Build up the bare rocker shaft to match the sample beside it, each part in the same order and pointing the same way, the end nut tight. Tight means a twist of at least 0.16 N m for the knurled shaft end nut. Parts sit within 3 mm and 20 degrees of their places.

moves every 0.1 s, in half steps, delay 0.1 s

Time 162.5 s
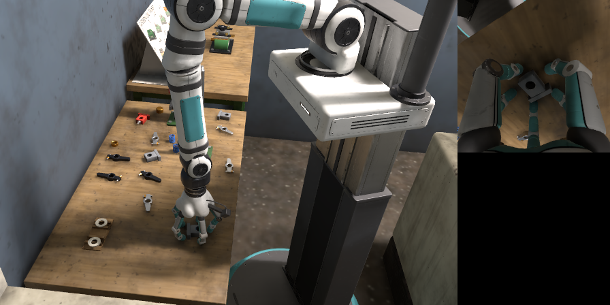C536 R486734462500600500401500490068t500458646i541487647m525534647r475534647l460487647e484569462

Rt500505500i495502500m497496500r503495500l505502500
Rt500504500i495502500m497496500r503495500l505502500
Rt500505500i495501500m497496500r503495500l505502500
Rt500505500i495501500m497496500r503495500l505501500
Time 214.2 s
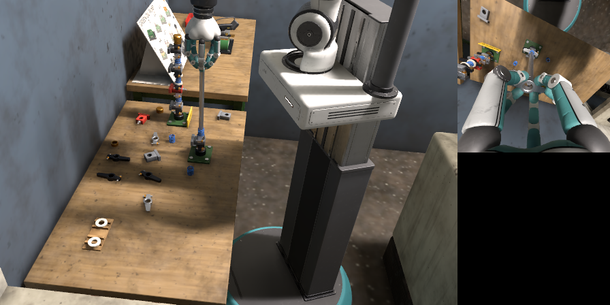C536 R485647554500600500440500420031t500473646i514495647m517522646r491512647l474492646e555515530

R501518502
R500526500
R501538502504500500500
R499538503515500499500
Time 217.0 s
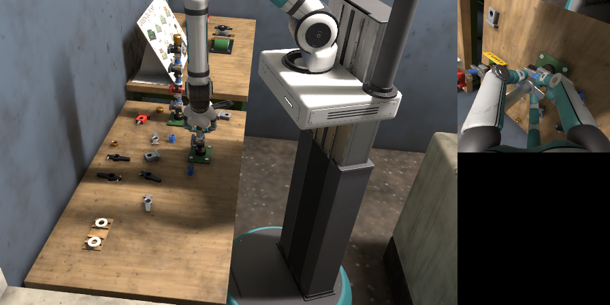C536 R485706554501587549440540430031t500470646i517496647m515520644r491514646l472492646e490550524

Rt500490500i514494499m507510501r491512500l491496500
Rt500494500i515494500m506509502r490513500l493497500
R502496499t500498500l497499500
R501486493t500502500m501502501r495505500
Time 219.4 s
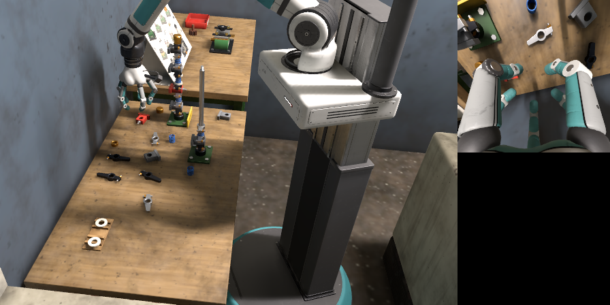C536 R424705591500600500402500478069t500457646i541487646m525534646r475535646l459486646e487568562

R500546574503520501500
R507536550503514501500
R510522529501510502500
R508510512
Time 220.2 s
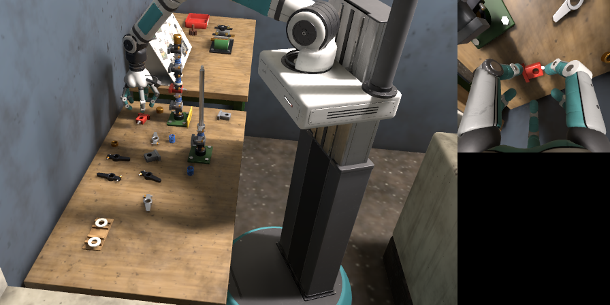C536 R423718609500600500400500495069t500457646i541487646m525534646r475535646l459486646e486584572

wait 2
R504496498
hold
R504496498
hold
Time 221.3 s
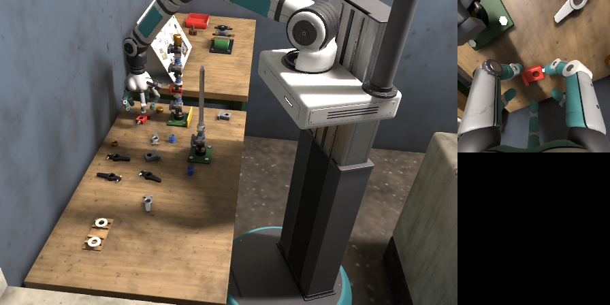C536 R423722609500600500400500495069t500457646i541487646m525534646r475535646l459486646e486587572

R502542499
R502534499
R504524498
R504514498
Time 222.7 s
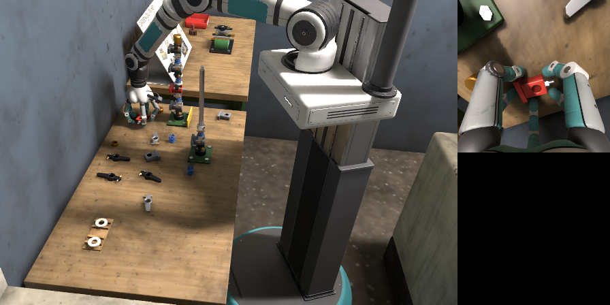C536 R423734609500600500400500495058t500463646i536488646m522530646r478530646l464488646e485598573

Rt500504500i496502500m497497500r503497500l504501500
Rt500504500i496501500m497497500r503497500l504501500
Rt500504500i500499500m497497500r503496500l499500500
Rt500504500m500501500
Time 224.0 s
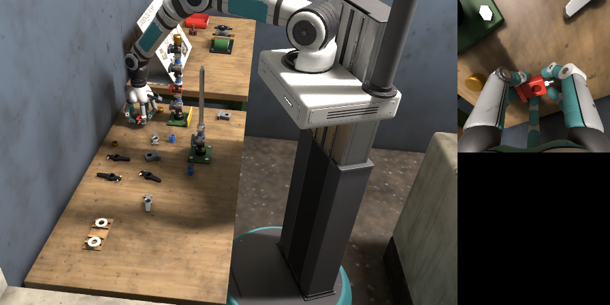C536 R423734609500600500400500495038t500474647i533489647m520527647r487519647l465489646e485598573

Rt500512494i484505493m490486493r509487491l516505494
hold
Rm491488494
Ri486503495r507488493
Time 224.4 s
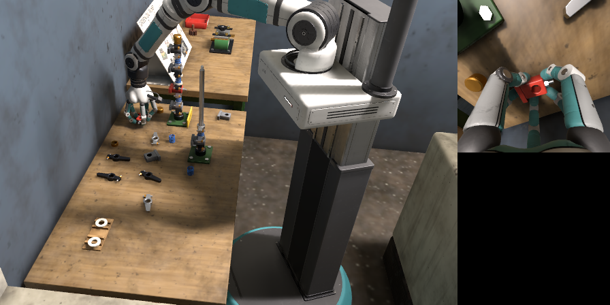C536 R423734609500600500400500495034t500476646i530491646m518525646r488517646l467490646e485598573

R502490499t500510496i488502496m492490495r506489494l513503495
R501476497t500509496i490501497m493492496r505491495l512503496
R503456492t500508497i491501497m494493497r504491496l510502497
R504434487500498500500i491500497r503492496
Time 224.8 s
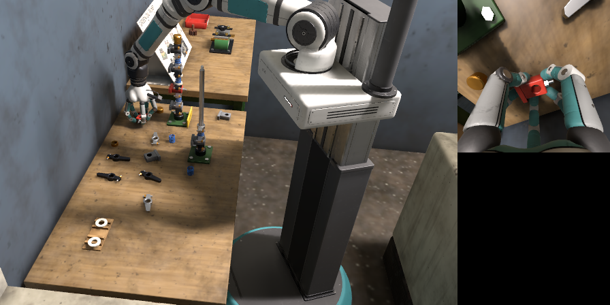C536 R423732609500600500400500495034t500476646i530491646m518525646r488517646l467490646e485596573

R509414473500488500500t500507497i492500497m495494497l509502497
R512400458500476500500r503493497
R517394444500464500500m495495498
R521392440499454498500i493500498l509502497
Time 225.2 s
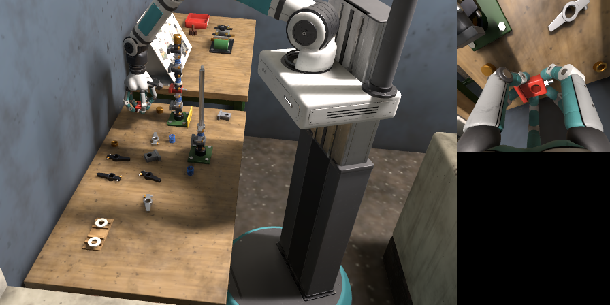C536 R425715603499600500401499486035t500476646i531490646m518525646r488517646l467489646e487578569

R526392437501450497500
R533394436499450498500
R538396434499450498500
R543398434499448498500i493499498m496495498
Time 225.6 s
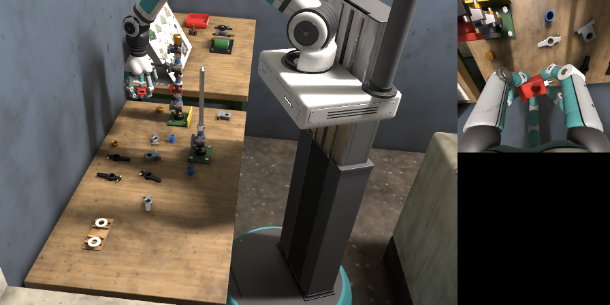C536 R430692590499600500412500452035t500476646i531490646m518525646r488517646l467489646e494555560

R545400430499448498500
R548400431499450498500r502493497
R553402433499450498500
R560406436499448498500
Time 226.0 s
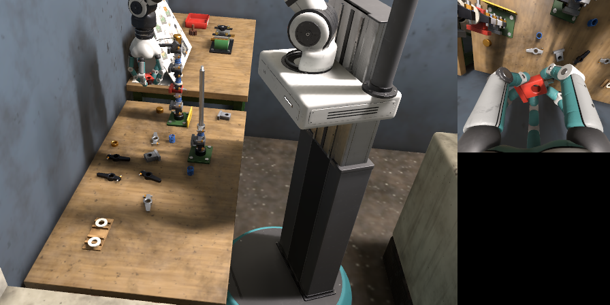C536 R439671575499600501436500423035t500476646i531490646m519525646r488517646l467489646e507536549

R568412439499448498500
R577418443499448498500
R586428449499448498500
R597440457499450498500
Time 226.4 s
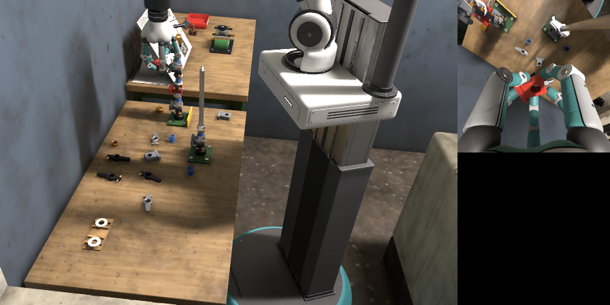C536 R453652562499600501470501404035t500476646i531490646m519525646r488517646l467489646e527522538

R604458470499452498500
R604478483499454498500
R588496496499462498500m496496498l509501497
R563508509499474498500
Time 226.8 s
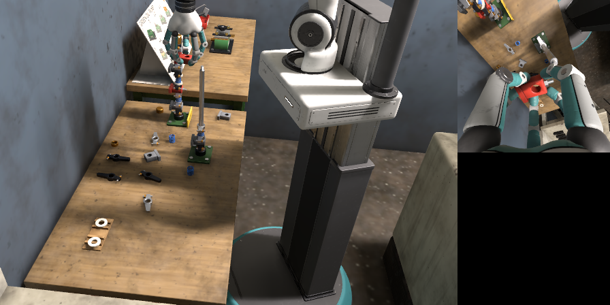C536 R475643555499600501507501400035t500476646i531490646m519525646r488517646l467489646e550515531

R536510513499484498500
R514506511499492498500
R505502506
hold
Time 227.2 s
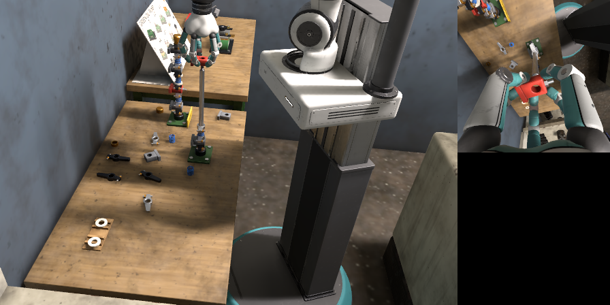C536 R484644556500600500520500402035t500476646i531490646m519525646r488517646l467489646e556515529

hold
hold
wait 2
R499500503
Rm496497499r501493498l510501497
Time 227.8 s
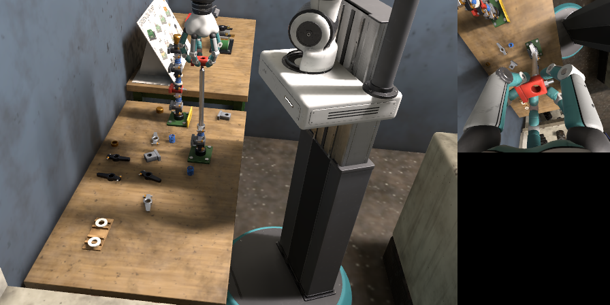C536 R484644557500600500521500402035t500476646i531490646m519525646r488517646l467489646e556515530

hold
hold
R500506500i494499498m497497499r501494497l508501497
R498514501500502500500m498497499
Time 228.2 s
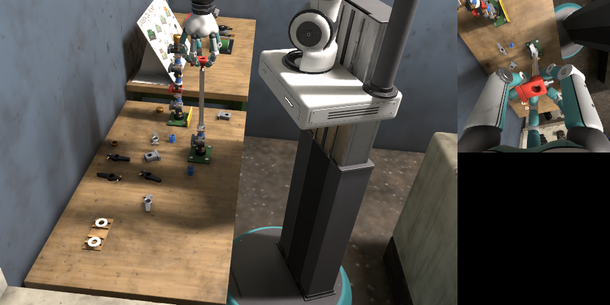C536 R484645557500600500520500402035t500476646i531490646m518526646r487517647l467489646e555515530

R498518501t500506497i495499498r501495497
R499518503500502500500l507501497
R503520501m498498499r501495498
R503522501i495499499l507501498
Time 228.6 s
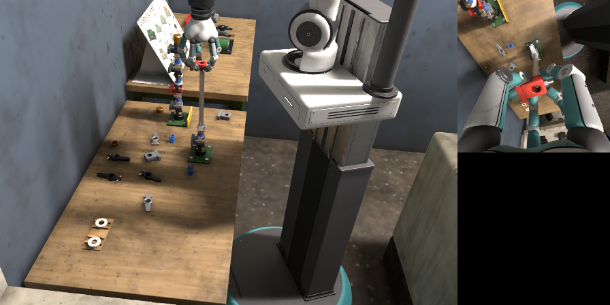C536 R484649557500600500519500402035t500476646i531490646m518525647r487518646l467489646e552515531

R501530502
R501542502499500498500m499497499l508501498
R498540501497500486500
R495534503497500472500
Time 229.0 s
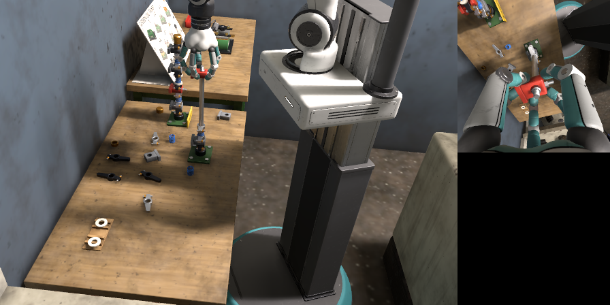C536 R484656557502600499519499402036t500476646i531489646m518526647r487518646l467489646e546516533

R493532504495500464500
R492534502494500462500
R494536501494500462500i495500498l506501498
R495536503494500462500
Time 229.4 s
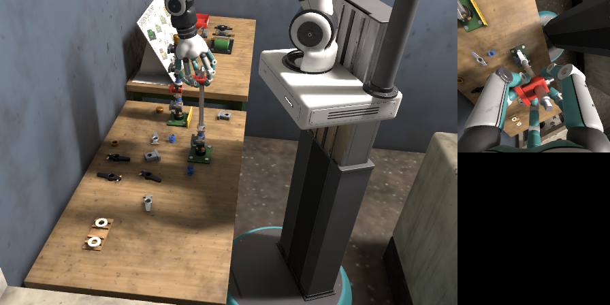C536 R483663557528596496517491402036t500477645i532489647m518527647r488519646l468489645e527522539

R495536503494500462500i493501497m499496498l506502498
R493536504495498464500
R495542503496498479500t500504499m500496499r500492498l501501500
R497548504499500494500
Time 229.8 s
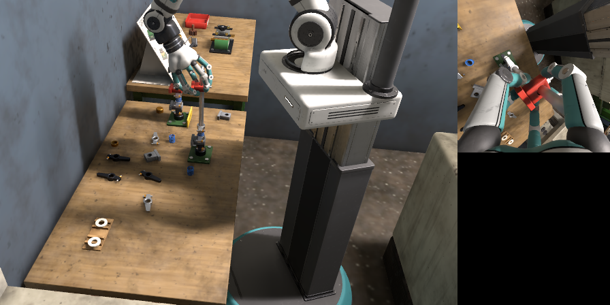C536 R483671557552585493514483403035t500477645i534489647m518526646r489519646l473491644e509533544

R499558503
R499568503t500504498i491501497
R499572503m501495498r500494497
R497570504m501496499r500495498
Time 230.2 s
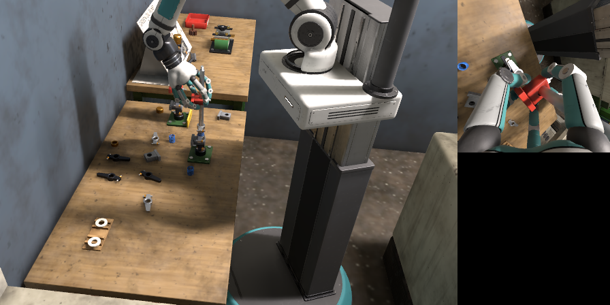C536 R483685557554584492514482403033t500478645i533490646m518526646r488518646l473491644e499542547

R497562504
R499552503
R497538504
R497526504t500502499i494501498r500495498
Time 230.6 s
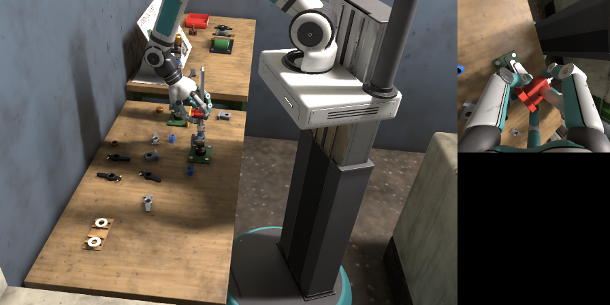C536 R484697557554584492514482403033t500479645i533490646m518526646r488518646l473491644e492552549

Rt500501500i498500500m500499500r500498500
Rt500499500i501500500m500501500r500501500
Rm501501500l499500500
R496498502t500499500i501499500r499500500l498499500
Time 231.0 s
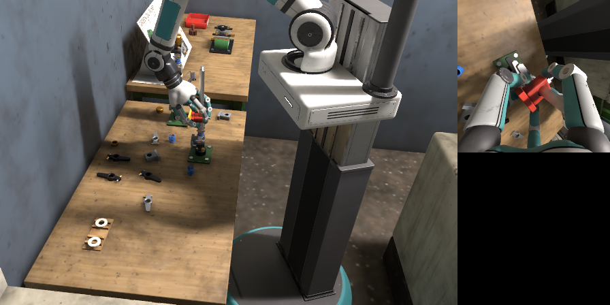C536 R483700557553584492514482403035t500478645i534490647m518527646r488520646l472491644e490555549

Rt500499500m501500500r498500500
Rt500497500i502498500m502502500r497502500l496499501
Rt500490500i506497499m505506500r492507499l492498501
Rt500486501i510496499m508509500r487514499l488497502
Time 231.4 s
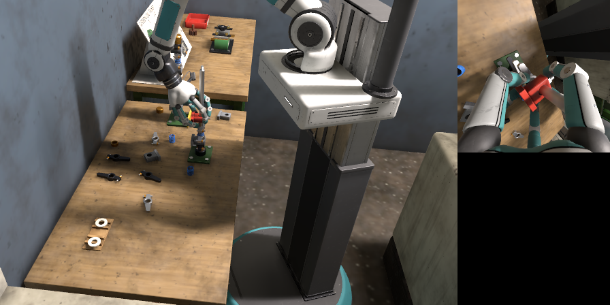C536 R483700557553584492514482403040t500475645i537488647m520529646r487521646l469490645e490555549

Rt500485501i511496499m508510500r488514500l488496501
Ri506498500m504505500r493508501l491497501
R504498500i501500501m501501500r498503501l496498501
R506496499i497501500m499498500l499500500
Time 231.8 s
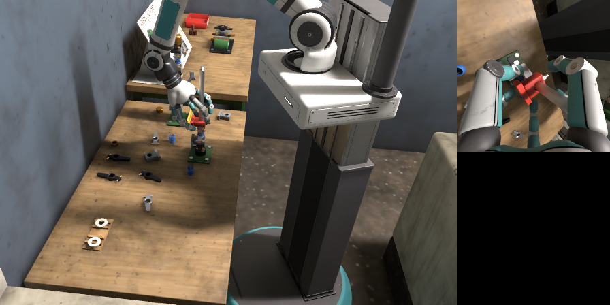C536 R483700557553584492514482403070t500459646i547485646m527538647r475534646l457486646e490554549

Rm498497500l501501500
R502498499i497501500m498497500l502501500
Ri497501500l503501500
Ri497501500l503501500
R498494501i497501500
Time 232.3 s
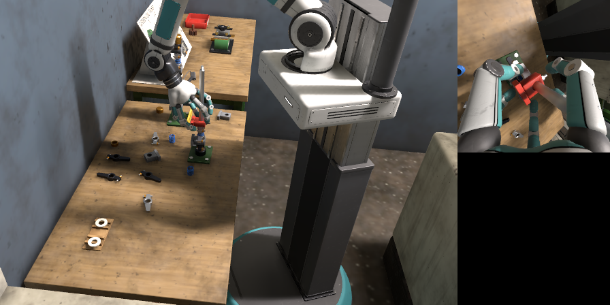C536 R483700557553584492514482403068t500458646i543486646m525535646r475535647l458487647e490554549

R493486504
R486474503
R479462502
R462462495499498503500
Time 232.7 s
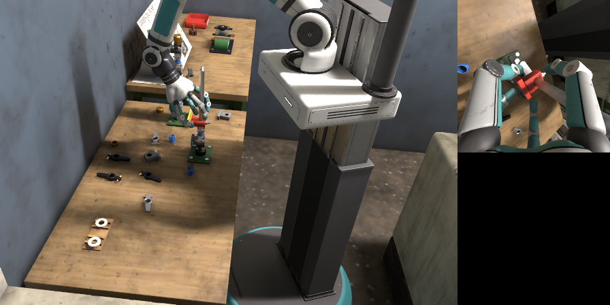C536 R480696557553585492514483403068t500458646i541487646m525534646r475535647l460487646e491553549

R440472479498494510500
R422494461497490520500t500503500i497501500m498497500r502497500l503501500
R410516447496486531500t500504500i496501500m497496500r503496500l505501500
R407532440497482538500t500504500i496501500r503496500
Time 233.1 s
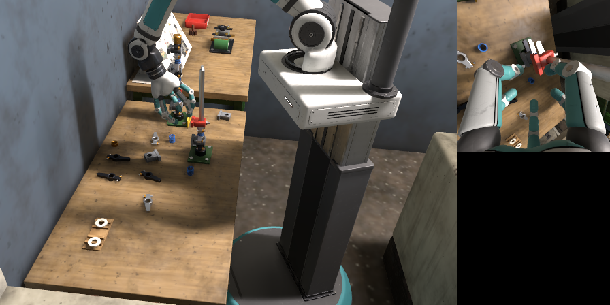C536 R465692552544590494521483404065t500460646i539487646m524533646r476533647l461488646e492550544

R409538436498480539500t500501500i499500500m499499500r501498500l501500500
R412542437500480540500t500507498i490503497m494491497r506491496l510503497
R413546439500480540500t500501500i499500500m499499500r501499500l501501500
R412550437500478536500t500502499i497501499m498497499r502497499l503501499
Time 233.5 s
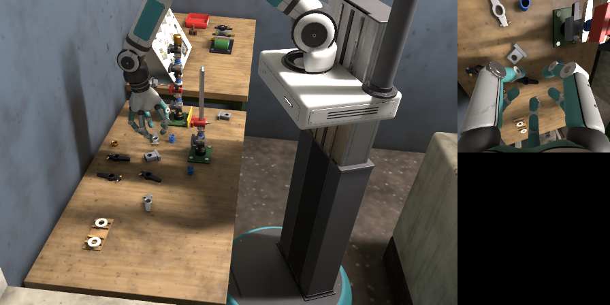C536 R444701538518598498540491409051t500465645i533489645m520527645r480527645l468489645e488553535

R412554437501478529500t500498501i503499501m502503501r498503501l497499501
R417552439501480520500i502500501r498502501
R425544446501482511500
R440534457500484504500
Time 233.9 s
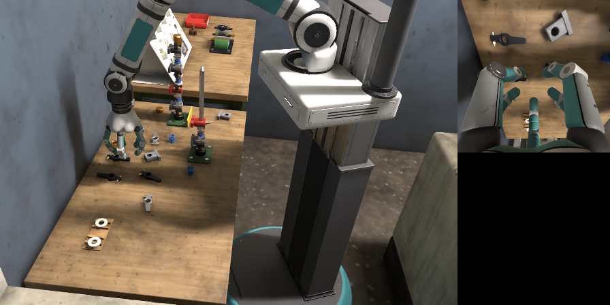C536 R425713524501600500554500416055t500464646i535489646m521529646r479529646l466489646e482563527

R457526468499488503500
R474516480498494501500
R488506490
R496502497499498503500
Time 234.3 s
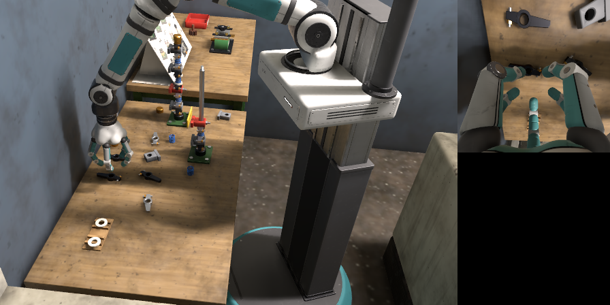C536 R416718518501600500560500420056t500464646i535489646m521529646r478529647l466489646e478573522

R500500500
R501498502500500500500
hold
hold
